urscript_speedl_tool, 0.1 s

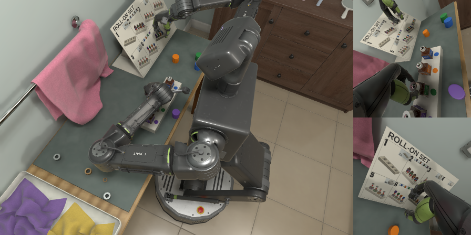R -18 854 953, 0 100 -1, -77 1 64, 33, tips 15 23 124, 23 71 125, 6 71 125, -10 41 66, -21 39 60. L -35 947 625, -9 100 -2, 27 1 -96, 11, tips 16 -28 124, 16 -63 125, 7 -45 63, -10 -43 56, -22 -42 51. Base. Camera 1836, 5 87 49, 100 -6 0

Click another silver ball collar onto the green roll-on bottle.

speedl(in_tool([0.000, 0.000, 0.000, 0.00, 0.00, 0.00]), a=5) # right
rq_move(168) # right
set_thumb([0.000, 0.000, 0.000]) # right
set_index([0.000, 0.000, 0.000]) # right
set_middle([0.000, 0.000, 0.000]) # right
set_ring([0.000, 0.000, 0.000]) # right
set_little([0.000, 0.000, 0.000]) # right
speedl(in_tool([0.000, 0.001, -0.005, 0.00, 0.00, 0.00]), a=5) # left
rq_move(255) # left
set_thumb([0.000, 0.000, 0.000]) # left
set_index([0.000, 0.000, 0.000]) # left
set_middle([0.000, 0.000, 0.000]) # left
set_ring([0.000, 0.000, 0.000]) # left
set_little([0.000, 0.000, 0.000]) # left
set_base([0.000, 0.000, 0.00])
